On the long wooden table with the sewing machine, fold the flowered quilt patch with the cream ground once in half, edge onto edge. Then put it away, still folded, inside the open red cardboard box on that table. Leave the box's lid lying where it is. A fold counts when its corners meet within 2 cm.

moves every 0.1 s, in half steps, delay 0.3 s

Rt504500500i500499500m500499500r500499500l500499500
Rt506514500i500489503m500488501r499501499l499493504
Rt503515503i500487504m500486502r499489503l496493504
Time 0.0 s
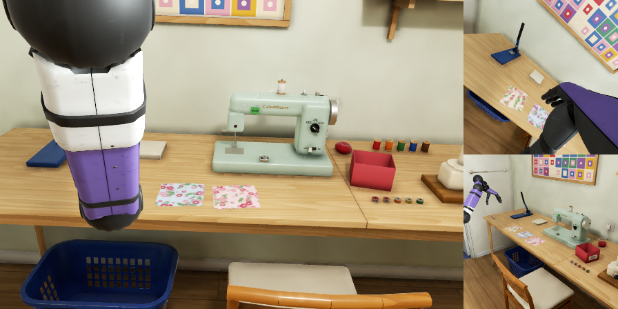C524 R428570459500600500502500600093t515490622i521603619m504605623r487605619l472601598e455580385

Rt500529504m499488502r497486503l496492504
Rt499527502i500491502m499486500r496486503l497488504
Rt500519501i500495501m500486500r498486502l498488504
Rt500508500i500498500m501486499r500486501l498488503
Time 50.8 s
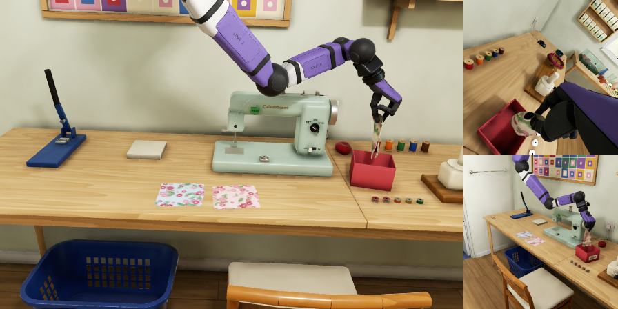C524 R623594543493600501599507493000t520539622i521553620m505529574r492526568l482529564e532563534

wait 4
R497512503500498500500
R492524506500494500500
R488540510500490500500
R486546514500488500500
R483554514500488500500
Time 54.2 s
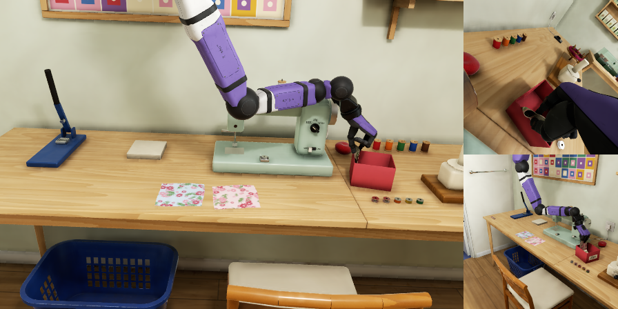C524 R611624549490599500599510502000t520539622i521553620m505529574r492526568l482529564e511579525

R510482500
R510498497
R513508497
R515516496
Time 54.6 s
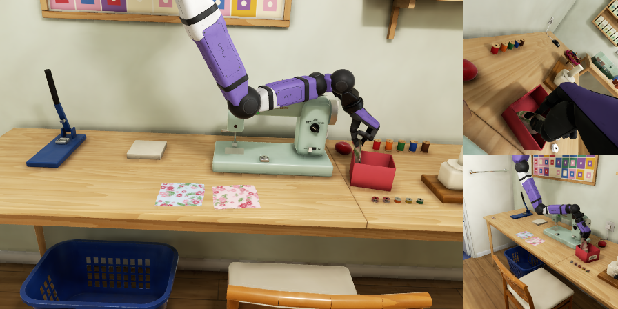C524 R612618549493600500600507504000t520539622i521553620m505529574r492526568l482529564e512578526

R513520497502502499500
R515522496502504499500
R515522496
R517522499499504498500
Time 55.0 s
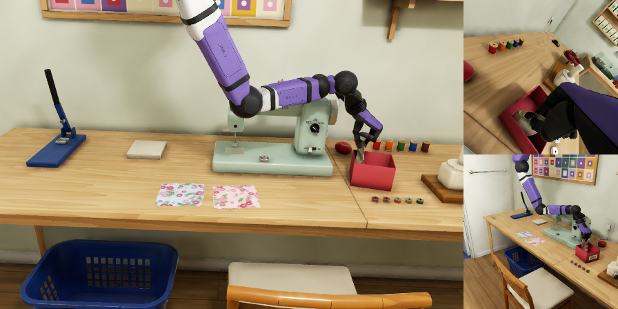C524 R614619548492600499600508504000t520539622i521553620m505529574r492526568l482529564e513578525

R517522499499506496500
R517520499501508494500
R516516497501506494500
R512510498
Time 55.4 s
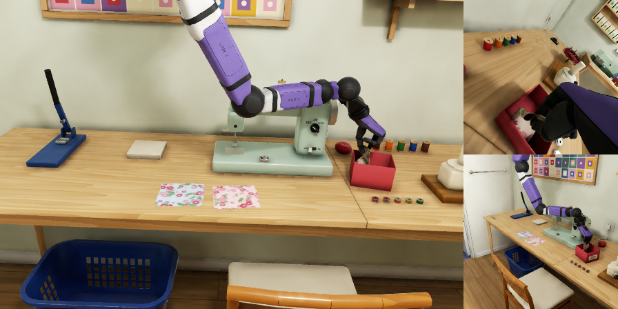C524 R618624548493600500600507501000t520539622i521553620m505529574r492526568l482529564e515577525

hold
hold
hold
R493490501
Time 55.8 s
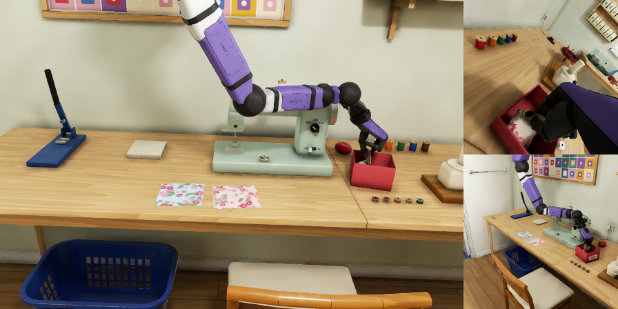C524 R621627548496600500600504497000t520539622i521553620m505529574r492526568l482529564e516577525

R486480501501498502500
R478470505500494503500
R475464505499492506500
R474464506500492503500
R474468506500492500500
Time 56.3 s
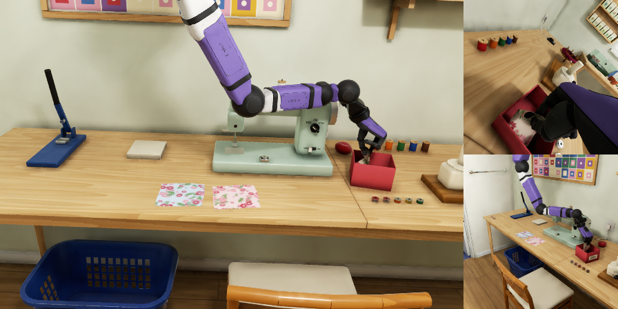C524 R619625548496600501600504498000t520539622i521553620m505529574r492526568l482529564e515577525

R473478504500494500500
R480482504500496500500
R488490502
R496496501500498500500
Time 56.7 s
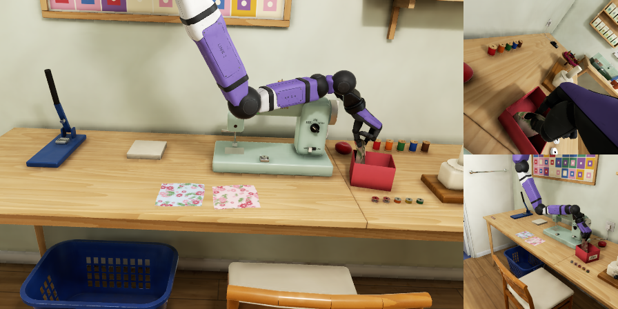C524 R613618549495600500600505504000t520539622i521553620m505529574r492526568l482529564e512578525

hold
hold
hold
hold
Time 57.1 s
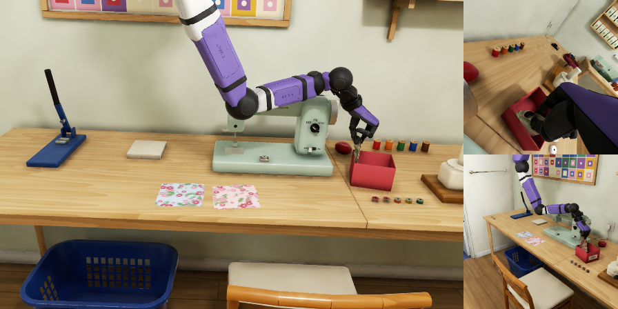C524 R611616549495600500600505506000t520539622i521553620m505529574r492526568l482529564e511579525

hold
hold
hold
hold
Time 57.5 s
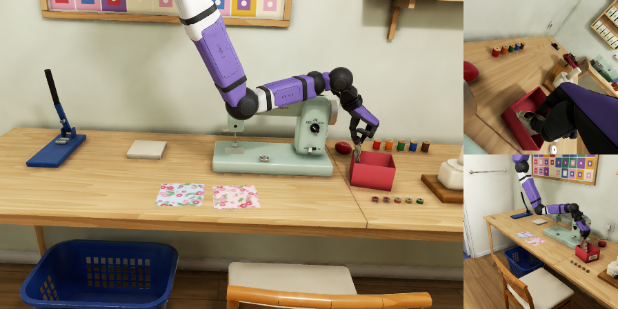C524 R611616549495600500600505506000t520539622i521553620m505529574r492526568l482529564e511579525

hold
hold
hold
hold
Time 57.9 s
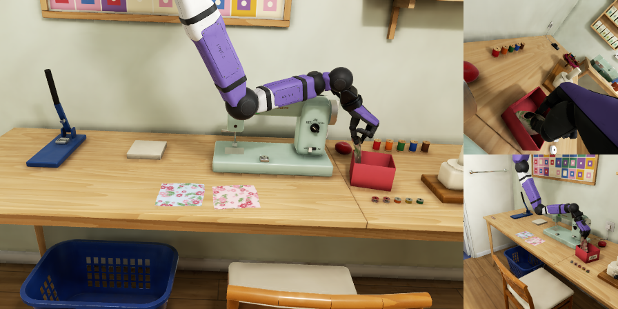C524 R611616549495600500600505506000t520539622i521553620m505529574r492526568l482529564e511579525

hold
hold
hold
hold
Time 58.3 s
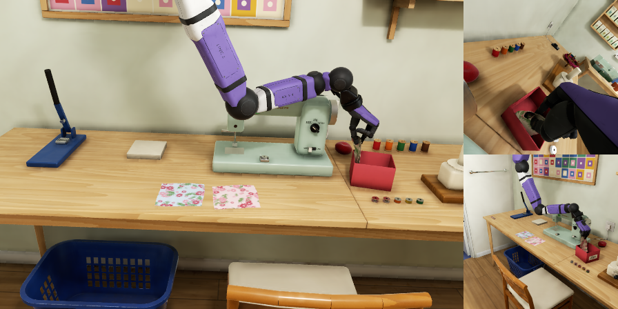C524 R611616549495600500600505506000t520539622i521553620m505529574r492526568l482529564e511579525

R501508502499502498500
R503516500
R507518499500502497500
R513516494502504496500
R519512495501504494500
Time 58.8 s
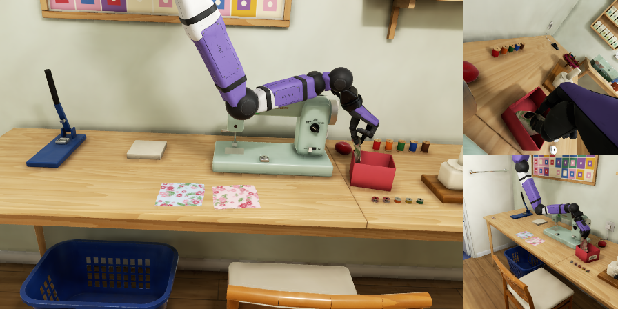C524 R611616549495600500600505506000t520539622i521553620m505529574r492526568l482529564e510579525

R523508494499504496500
R526504494
R526504494500504497500
R523508494501504494500
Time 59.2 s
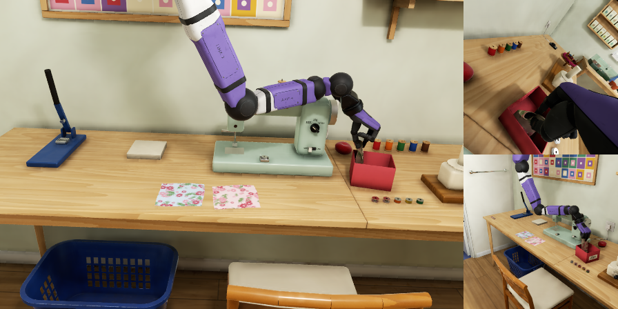C524 R614620549497600500600503503000t520539622i521553620m505529574r492526568l482529564e510580524

R520512496501504494500
R516516497501504494500
R516516500501506494500
R506518501499506496500
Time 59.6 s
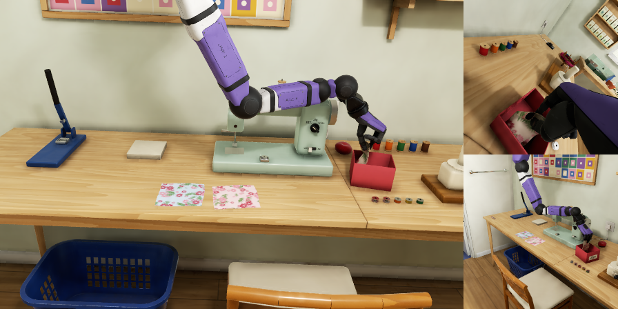C524 R619621547500600500600500500000t520539622i521553620m505529574r492526568l482529564e513578524

R500518503
R493518504500504500500
R490518503500504500500
R493518504500504500500
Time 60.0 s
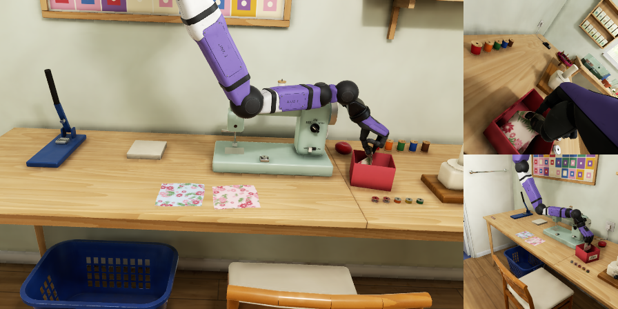C524 R622624547503600500600497497000t520539622i521553620m505529574r492526568l482529564e514578525

R496520501499504498500
R507518499500504497500
R514516499500504497500
R522512495500504497500
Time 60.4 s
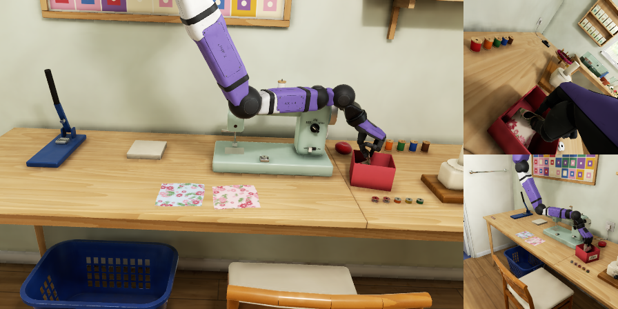C524 R620628548503600500600497494000t520539622i521553620m505529574r492526568l482529564e513578525

R525512495500502497500
R522512495500502497500
R519512495499502496500
R512506498
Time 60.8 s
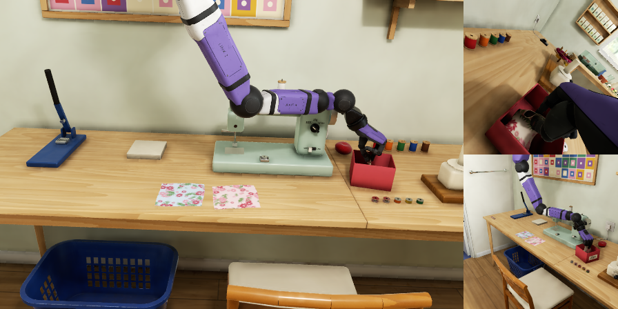C524 R623631548505600500600495492000t520539622i521553620m505529574r492526568l482529564e514577526

R504502499
hold
hold
hold
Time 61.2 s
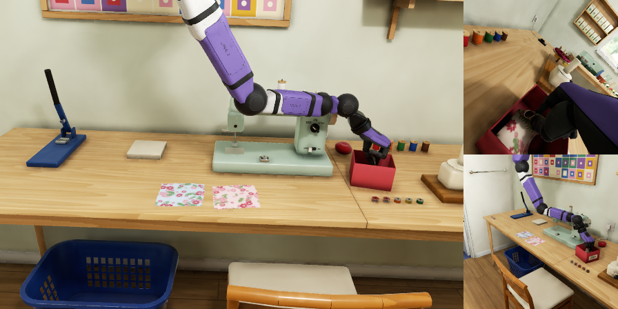C524 R627634547507600499599493491000t520539622i521553620m505529574r492526568l482529564e517576526

hold
R507506499500498497500
R513510497501492494500
R516514495500490490500
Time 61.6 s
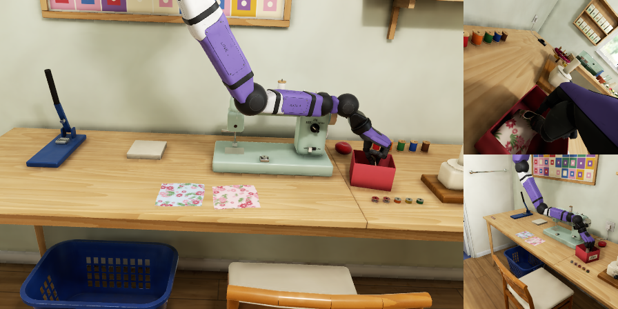C524 R627633547507600499599493490000t520539622i521553620m505529574r492526568l482529564e517576526

R515514496500488490500
R513516500499492493500
R512514498499496493500
R507514499499498493500
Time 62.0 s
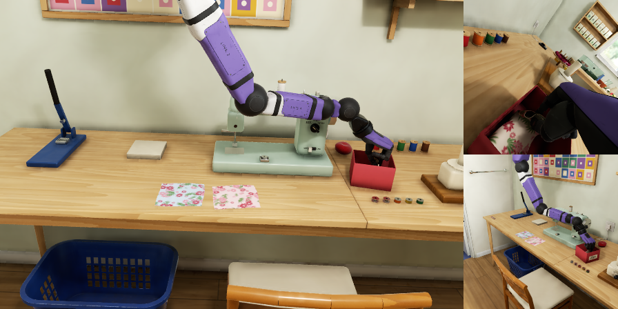C524 R629635546512599499599488495000t520539622i521553620m505529574r492526568l482529564e517576525

R504516499501498494500
R504510499
hold
R500500500
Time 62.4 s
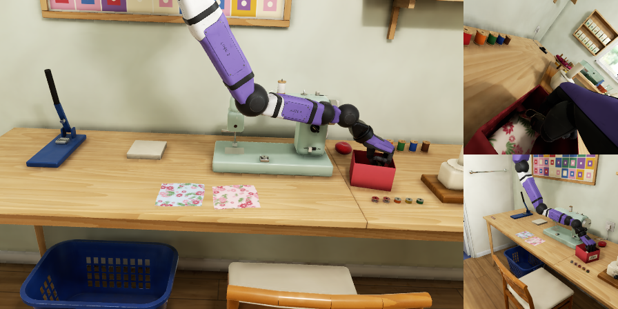C524 R631638546516599499599484499000t520539622i521553620m505529574r492526568l482529564e517576524

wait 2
R500488500500500503500
R502474499501500507500
R502458499500498510500
R502454499500498513500
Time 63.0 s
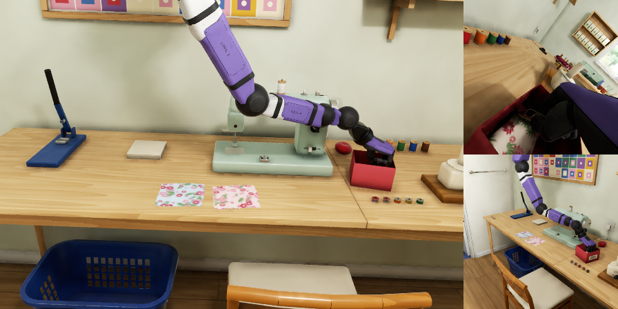C524 R632639546517599500599483499000t520539622i521553620m505529574r492526568l482529564e518576523

R503452497500498516500
R507454496500498513500
R511456494500496510500
R509462492499496508500
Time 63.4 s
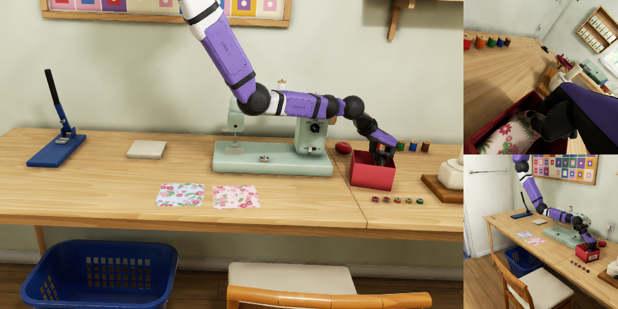C524 R632632546510600500600490500000t520539622i521553620m505529574r492526568l482529564e519575523

R514462491499496506500
R514466491499494506500
R511470491
R512472493500496503500
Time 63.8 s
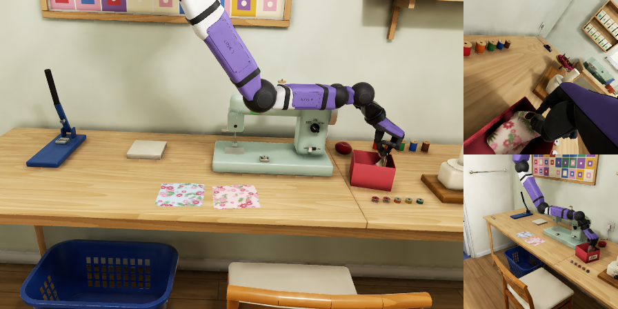C524 R634623544503600500600497502000t520539622i521553620m505529574r492526568l482529564e523573523

R507484496
R503494497
hold
hold
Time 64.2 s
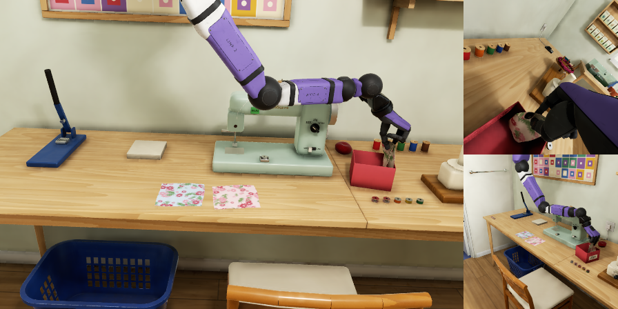C524 R636617543501600500600499506000t520539622i521553620m505529574r492526568l482529564e527570523

hold
hold
hold
hold
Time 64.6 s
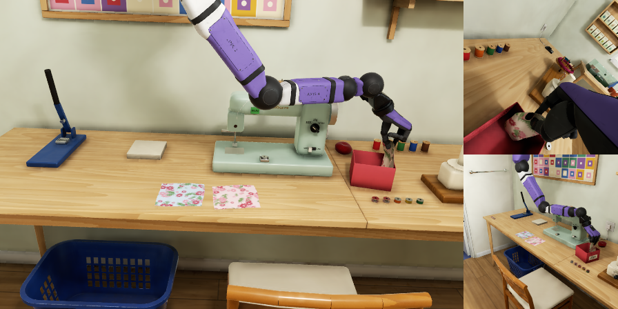C524 R636617543500600500600500506000t520539622i521553620m505529574r492526568l482529564e527570523

hold
hold
hold
hold
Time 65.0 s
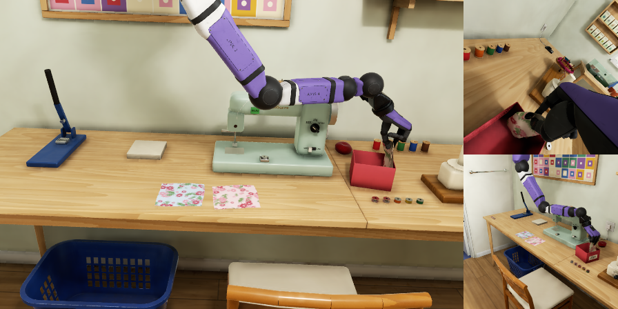C524 R636617543500600500600500506000t520539622i521553620m505529574r492526568l482529564e527570523

hold
hold
hold
R501508502500496500500
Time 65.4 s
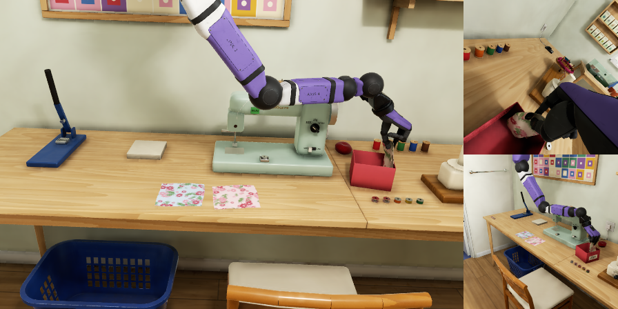C524 R636617543500600500600500506000t520539622i521553620m505529574r492526568l482529564e527570523

R500516503501492502500
R493518504500492503500
R484514505500494503500
R478510508501496504500
R474508506499500506500
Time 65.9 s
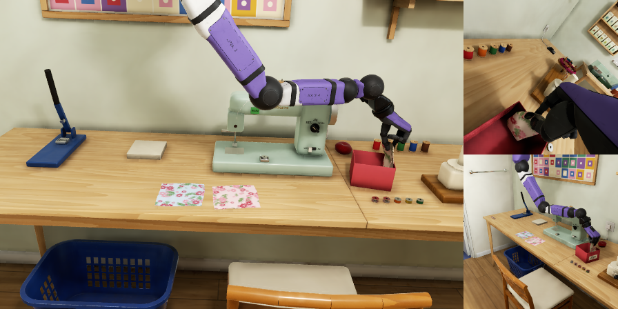C524 R636619543500600500600500509000t520539622i521553620m505529574r492526568l482529564e527570522

R477506506499500506500
R476510509499500506500
R479512506499502506500
R484514508499504506500
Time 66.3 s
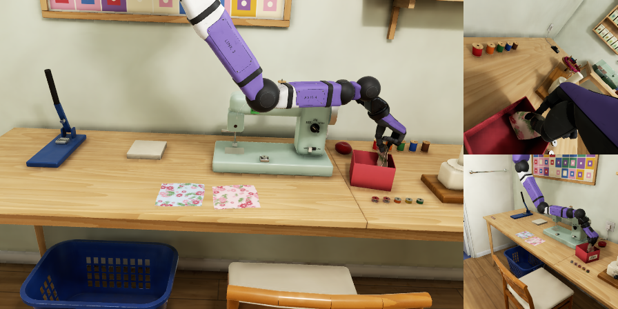C524 R631620544497600500599503510000t520539622i521553620m505529574r492526568l482529564e525572522

R489516506499506506500
R494520502499506506500
R501518502500508503500
R507518499500508500500
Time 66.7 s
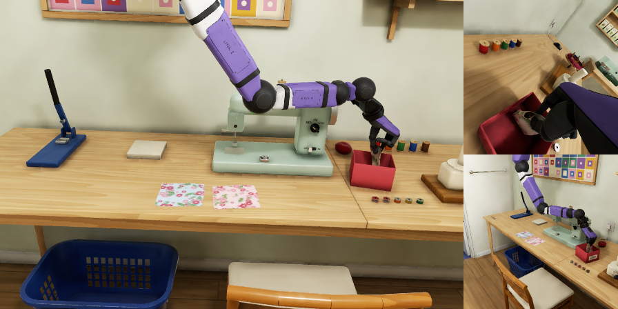C524 R627623546493600499599507510000t520539622i521553620m505529574r492526568l482529564e523573522

R510516500500508500500
R509518498500506500500
R504518502498506501500
R494518502498508504500
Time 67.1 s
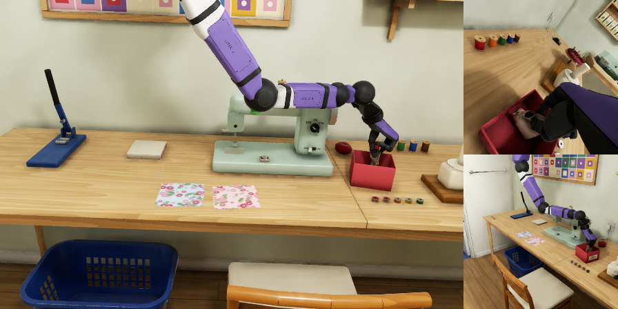C524 R628627546491600500600509504000t520539622i521553620m505529574r492526568l482529564e524572524

R485516507501508507500
R481516508501508507500
R478516508501506507500
R478516508500506510500
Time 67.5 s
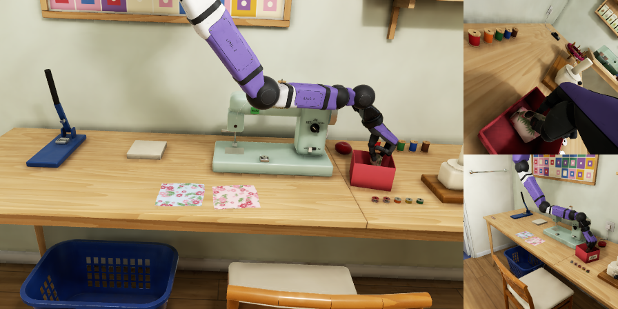C524 R628630546489599500599511499000t520539622i521553620m505529574r492526568l482529564e525571525

R483516504500506510500
R487516506500504510500
R485518504500504513500
R488518504501504514500
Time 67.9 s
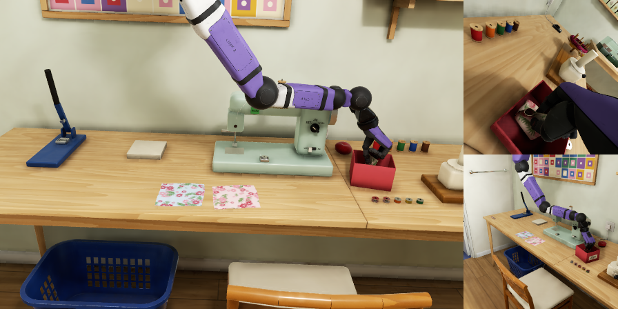C524 R623634548483599501598517494000t520539622i521553620m505529574r492526568l482529564e525571526

R491518505503504513500
R490516503502504512500
R493512501
hold
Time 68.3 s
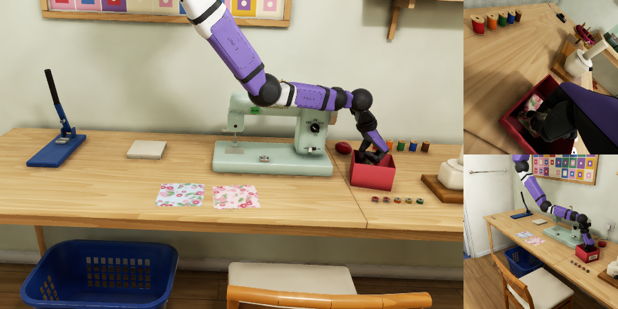C524 R620637549476597502597524492000t520539622i521553620m505529574r492526568l482529564e527570528

hold
hold
hold
hold
